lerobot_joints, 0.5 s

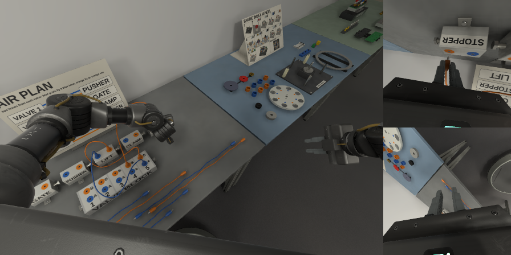R joints 46 68 -45 126 -71 -19 31, 471 -344 246, 42 28 -86, -86 -18 -48, 22. L joints 63 24 -102 83 -41 -74 154, 643 246 90, 73 36 -58, -44 90 0, 11. Torso joints 886. Base. Camera 122 11 752, 59 8 -81, 14 -99 0
{"right_j1.pos": 45.9, "right_j2.pos": 67.7, "right_j3.pos": -45.4, "right_j4.pos": 126.0, "right_j5.pos": -70.8, "right_j6.pos": -18.9, "right_j7.pos": 30.8, "right_grip.pos": 20, "left_j1.pos": 63.5, "left_j2.pos": 23.9, "left_j3.pos": -102.1, "left_j4.pos": 82.6, "left_j5.pos": -41.4, "left_j6.pos": -74.3, "left_j7.pos": 154.2, "left_grip.pos": 10, "t1.pos": 885.6, "forward.pos": 0.0, "left.pos": 0.0, "turn_left.pos": 0.0}

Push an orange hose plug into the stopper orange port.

{"right_j1.pos": 45.7, "right_j2.pos": 67.7, "right_j3.pos": -45.4, "right_j4.pos": 125.9, "right_j5.pos": -70.7, "right_j6.pos": -18.9, "right_j7.pos": 30.6, "right_grip.pos": 20, "left_j1.pos": 63.4, "left_j2.pos": 23.9, "left_j3.pos": -102.3, "left_j4.pos": 82.6, "left_j5.pos": -41.3, "left_j6.pos": -74.2, "left_j7.pos": 154.3, "left_grip.pos": 0, "t1.pos": 886.3, "forward.pos": 0.0, "left.pos": 0.0, "turn_left.pos": 0.0}
